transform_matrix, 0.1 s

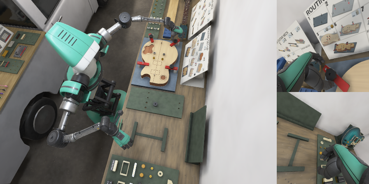R 451 -418 207, 0 1 -100, 91 -42 0, 28, tips 15 25 124, 21 68 125, 4 69 125, -12 69 122, -27 71 109. L 644 543 92, -1 0 -100, -91 -42 1, 66, tips 24 -3 124, 24 -84 125, 6 -84 126, -10 -40 66, -21 -39 60. Base. Camera 650 -574 1303, -17 40 -90, 97 23 -8
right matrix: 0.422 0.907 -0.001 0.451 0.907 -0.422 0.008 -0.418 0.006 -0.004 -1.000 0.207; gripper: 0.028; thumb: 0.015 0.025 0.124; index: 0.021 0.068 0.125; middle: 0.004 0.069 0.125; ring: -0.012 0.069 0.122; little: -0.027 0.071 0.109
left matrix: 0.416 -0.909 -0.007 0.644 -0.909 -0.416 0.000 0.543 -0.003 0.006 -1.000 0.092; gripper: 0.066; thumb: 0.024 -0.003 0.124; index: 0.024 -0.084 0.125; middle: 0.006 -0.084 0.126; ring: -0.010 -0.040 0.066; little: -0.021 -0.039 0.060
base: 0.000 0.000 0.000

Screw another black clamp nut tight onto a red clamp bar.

right matrix: 0.422 0.907 -0.003 0.453 0.907 -0.422 0.005 -0.416 0.003 -0.005 -1.000 0.207; thumb: 0.015 0.025 0.125; ring: -0.012 0.070 0.122; little: -0.028 0.072 0.109
left matrix: 0.420 -0.908 0.000 0.635 -0.908 -0.420 0.002 0.544 -0.002 -0.001 -1.000 0.090; gripper: 0.033; thumb: 0.019 -0.037 0.120; ring: -0.010 -0.040 0.065
base: 0.000 0.000 0.001
